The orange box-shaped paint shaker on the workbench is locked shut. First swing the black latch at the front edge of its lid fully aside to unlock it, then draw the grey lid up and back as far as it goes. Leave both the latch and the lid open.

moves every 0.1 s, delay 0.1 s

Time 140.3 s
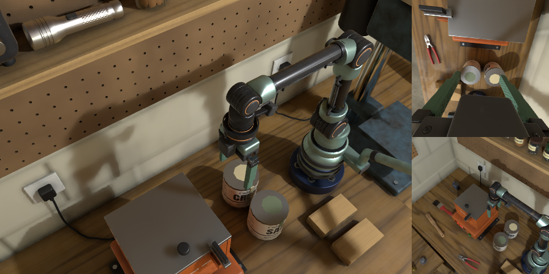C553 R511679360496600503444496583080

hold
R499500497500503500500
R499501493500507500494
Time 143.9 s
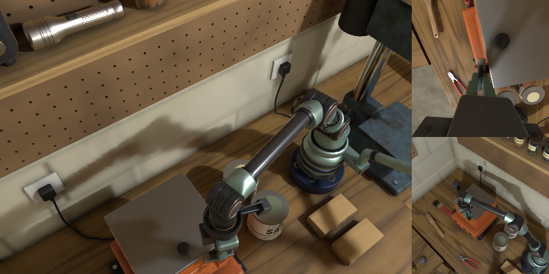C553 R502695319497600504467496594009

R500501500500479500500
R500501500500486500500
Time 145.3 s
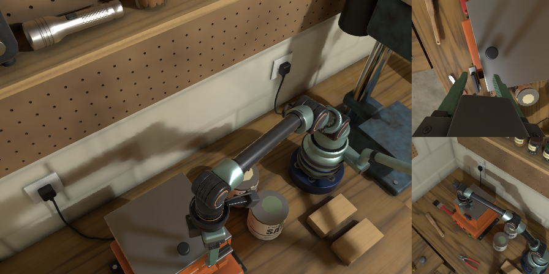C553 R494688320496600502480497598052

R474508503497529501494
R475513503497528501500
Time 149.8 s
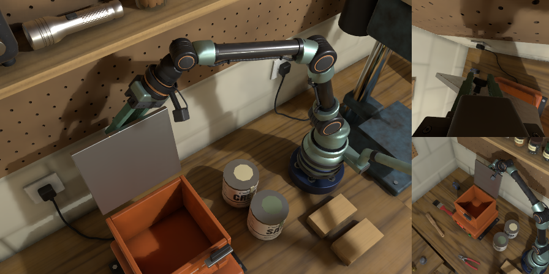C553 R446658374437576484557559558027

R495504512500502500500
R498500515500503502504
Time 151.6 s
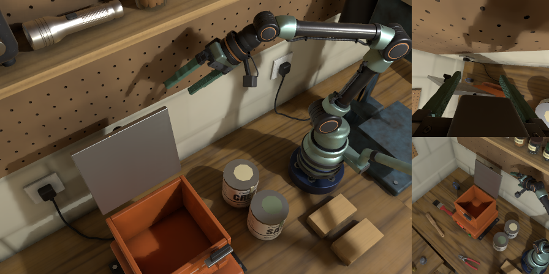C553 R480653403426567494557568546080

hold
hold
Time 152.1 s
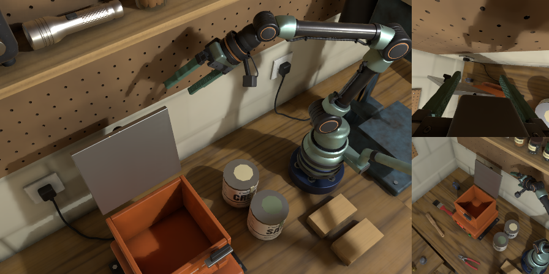C553 R480653403426567494557568546080

done
